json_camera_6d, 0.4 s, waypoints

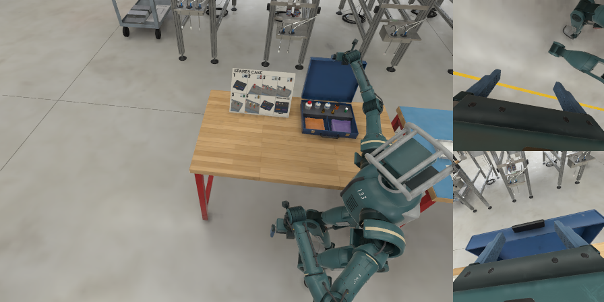R 722 -588 1604, 12 -33 94, 99 11 -9, 101. L 259 367 1116, 0 62 79, 100 5 -4, 110. Base. Camera 1272, 0 -62 -79
{"right": {"position": [0.722, -0.588, 1.604], "rotation": [0.071, -0.937, -0.342, 0.990, 0.108, -0.090], "gripper": 0.101}, "left": {"position": [0.259, 0.367, 1.116], "rotation": [0.067, -0.783, 0.618, 0.998, 0.052, -0.043], "gripper": 0.110}, "base": [0.000, 0.000, 0.000]}

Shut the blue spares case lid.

{"right": {"position": [0.724, -0.597, 1.628], "rotation": [0.071, -0.937, -0.342, 0.990, 0.108, -0.090], "gripper": 0.098}, "left": {"position": [0.259, 0.367, 1.116], "rotation": [0.067, -0.783, 0.618, 0.998, 0.052, -0.043], "gripper": 0.110}, "base": [0.000, 0.000, 0.000]}
